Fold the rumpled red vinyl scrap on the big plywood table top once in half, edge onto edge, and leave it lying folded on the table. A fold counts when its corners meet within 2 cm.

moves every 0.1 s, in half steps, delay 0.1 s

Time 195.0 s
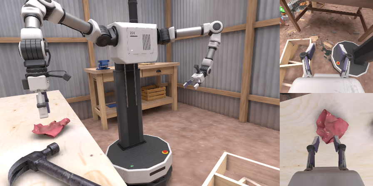C512 R412545396500600500534500406042e393440453 L584557535431543441435500576070e642459579

R504506476499534498495
R504508476499534498500
R502510479500534500500
R501512481498532501500
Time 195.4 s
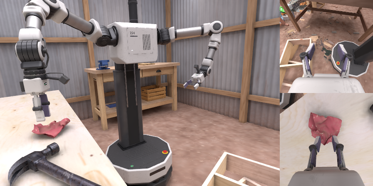C512 R413546391500600501509501400035e400440449 L584557535431543441435500576070e642459579

R500516484498532501500
R499518488500532500500
R500518492500530500497
R499512496500520500500
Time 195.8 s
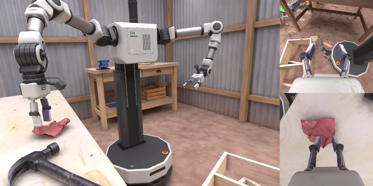C512 R414550388500600501484501401035e406443445 L584557535431543441435500576070e642459579

hold
hold
hold
R498502501
